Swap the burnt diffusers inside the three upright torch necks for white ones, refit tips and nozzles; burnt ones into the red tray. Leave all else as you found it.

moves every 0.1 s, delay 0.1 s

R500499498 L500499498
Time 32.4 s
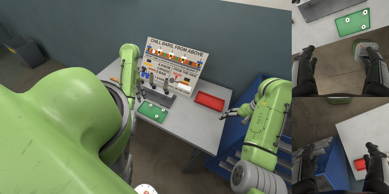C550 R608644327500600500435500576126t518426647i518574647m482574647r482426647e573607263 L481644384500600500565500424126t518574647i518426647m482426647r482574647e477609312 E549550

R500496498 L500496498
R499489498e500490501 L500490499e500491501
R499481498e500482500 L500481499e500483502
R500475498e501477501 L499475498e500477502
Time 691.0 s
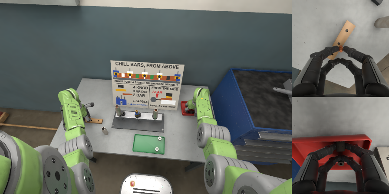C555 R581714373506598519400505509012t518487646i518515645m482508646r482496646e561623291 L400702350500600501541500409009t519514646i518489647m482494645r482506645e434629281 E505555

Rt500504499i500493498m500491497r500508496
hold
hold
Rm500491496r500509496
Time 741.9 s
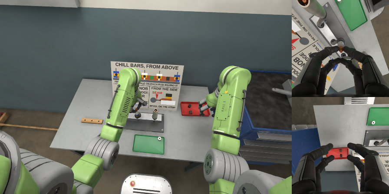C555 R578650334500600501400499508035t518474646i518526646m482526646r482475646e555609264 L482665350500600500433500426009t518514646i518489646m482495647r482506647e459625279 E505555

L502500501500520500500
L502500501500519499500
L502499500500519499500
L502499500500519500500
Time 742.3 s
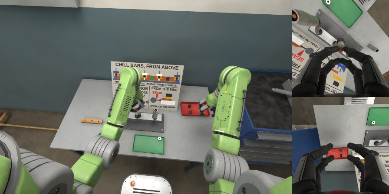C555 R578650334500600501400500508035t518474646i518526646m482526646r482475646e556609263 L483665350500600500414500449009t518514646i518489646m482495647r482506647e460624280 E505555

L503500500500519500500
L503499500501519500500
L502499499501519500500t500490495
L503500499500519500500
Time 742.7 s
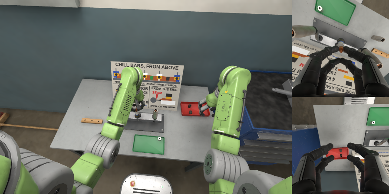C555 R578650334500600501400500508035t518474646i518526646m482526646r482475646e556609263 L484664351500600500403500476009t518514646i518489646m482495647r482506647e460623280 E505555

L503500500500520500500
L503500499500520500500
L503500498500519500500
L502499498500519500500
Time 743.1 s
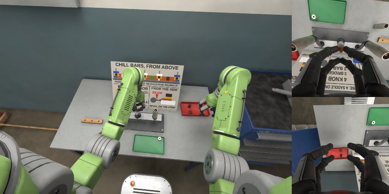C555 R578650334500600501400500508035t518474646i518526646m482526646r482475646e556609263 L486665351500600500400500506009t518514646i518489646m482495647r482506647e461621280 E505555

L502499498500519500500
L502499498500519500500
L502499498500519499500
L502499498500519499500
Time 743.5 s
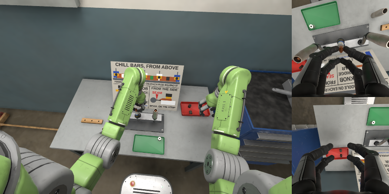C555 R578650334500600501400499508035t518474646i518526646m482526646r482475646e555609263 L487665350500600499406500535009t518514646i518489646m482495647r482506647e461620279 E505555

L502499498501519500500
L502499497501520500500
L502499497500520500500
L502499497500519500500
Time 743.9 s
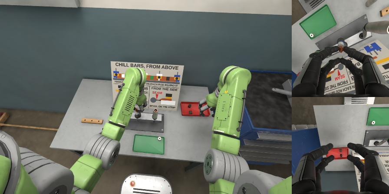C555 R578650334500600501400499508035t518474646i518526646m482526646r482475646e556609263 L488665349500600500421500561009t518514646i518489646m482495647r482506647e461619279 E505555

L502499497500519500500
L502499497500519500500
L502499496500519500500
L501499496500519500500
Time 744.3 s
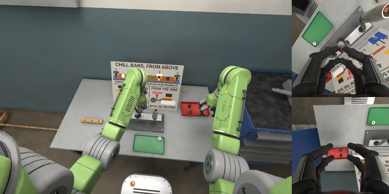C555 R578650334500600501400500508035t518474646i518526646m482526646r482475646e556609263 L489665348500600500442500581009t518514646i518489646m482495647r482506647e461618278 E505555

L501499497500519500500
L501499497500519500500
L501499496500520500500
L501500496500520500500
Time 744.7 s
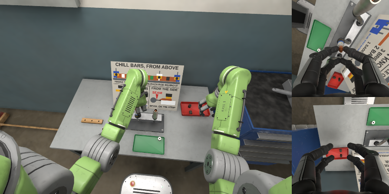C555 R578650334500600501400500508035t518474646i518526646m482526646r482475646e556609263 L490665347500600500468500595009t518514646i518489646m482495647r482506647e461617277 E505555

L501500496500519500500
L500499496500519500500
L500499496500519500500
L500499495500519500500
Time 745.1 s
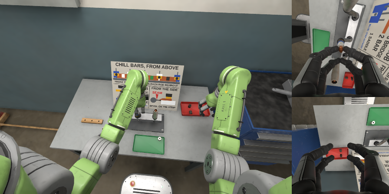C555 R578650334500600501400500508035t518474646i518526646m482526646r482475646e556609263 L490665346500600499497501600009t518514646i518489646m482495647r482506647e461616276 E505555

L500499495500519500500t500490496i501513494
L499500496500519500500
L499499496500520500500
L499499496500520500500
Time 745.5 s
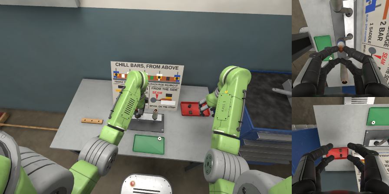C555 R578650334500600501400500508035t518474646i518526646m482526646r482475646e556609263 L490665344500600499526501596009t519513646i518489646m482495647r482506647e460615274 E505555

L499499496500519500500i501513494
L498499496500519500500i501513494
L498500496500519500500i501513494
L498500496500519500500i501513494
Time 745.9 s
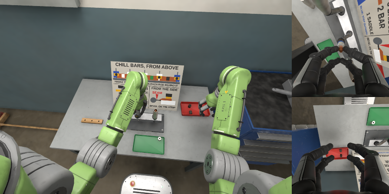C555 R578650334500600501400500508035t518474646i518526646m482526646r482475646e556609263 L489665343499600499554501584009t519513646i518489646m482495647r482506647e460614273 E505555

L498499496500519500500i501513494
L497499497500519499500i501513494
L497500497500519499500i502513494
L497500497501520500500i502513494
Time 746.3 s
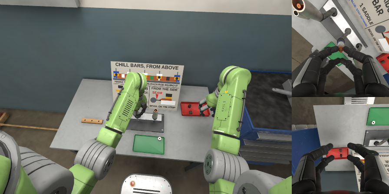C555 R578650334500600501400500508035t518474646i518526646m482526646r482475646e556609263 L488665342500600499576500565009t519513646i518489646m482495647r482506647e459613271 E505555

L497499497501520500500i502513495e499502499
L497499497500519500500i502514495e499502500
L497499498500519500500i502513495
L497499498500519500500i502514494
